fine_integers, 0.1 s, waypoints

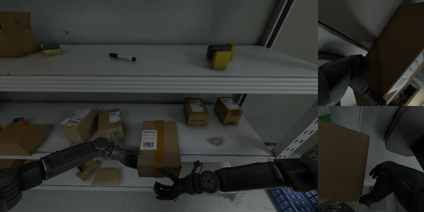R 373 1 725, 35 93 9, -30 20 -93, 57, tips 13 1 105, 18 72 105, 3 71 105, -10 72 102, -24 91 84. L 472 78 721, -21 -97 13, -17 17 97, 81, tips 13 15 100, 17 -103 94, 3 -99 101, -11 -97 99, -24 -94 81. Base. Head 0 37. Camera 141 1 1274, 80 0 -60, 0 -100 0
37308,98,72473,-13859,5204,-53,5716,1256,150,10458,1755,7182,10531,335,7069,10508,-1032,7206,10212,-2366,9071,8386,47152,7755,72109,14110,-2908,-101,8060,1253,1482,9987,1716,-10322,9358,263,-9889,10069,-1096,-9674,9852,-2414,-9424,8125,0,0,0,7,6396

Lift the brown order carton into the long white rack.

37310,84,72471,-13856,5206,-52,4374,1258,782,10455,1753,6413,10527,337,6276,10512,-1028,6407,10213,-2352,8999,8405,47088,7666,72205,14001,-2810,-216,8060,1590,-899,10487,1713,-10093,9491,294,-8342,10393,-1066,-8705,10235,-2422,-9447,8148,53,11,0,5,6426
